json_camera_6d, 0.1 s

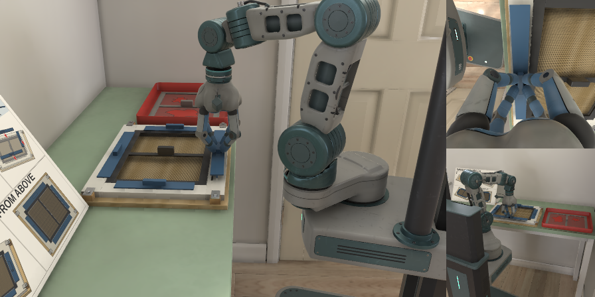R -11 -11 1094, -1 91 42, -69 -31 66, 16, tips 0 -18 156, 17 0 157, 0 17 157, -17 0 157. Base. Camera 487, 1 -91 -42
{"arm": {"position": [-0.011, -0.011, 1.094], "rotation": [-0.725, 0.284, -0.628, -0.689, -0.308, 0.656], "gripper": 0.016, "thumb": [0.000, -0.018, 0.156], "index": [0.017, 0.000, 0.157], "middle": [0.000, 0.017, 0.157], "ring": [-0.017, 0.000, 0.157]}, "base": [0.000, 0.000, 0.000]}

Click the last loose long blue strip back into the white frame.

{"arm": {"position": [-0.017, -0.011, 1.095], "rotation": [-0.731, 0.281, -0.622, -0.683, -0.311, 0.661], "gripper": 0.001, "thumb": [0.000, 0.001, 0.145], "index": [-0.013, 0.000, 0.137], "middle": [0.000, -0.013, 0.137], "ring": [0.013, 0.000, 0.137]}, "base": [0.000, 0.000, 0.000]}
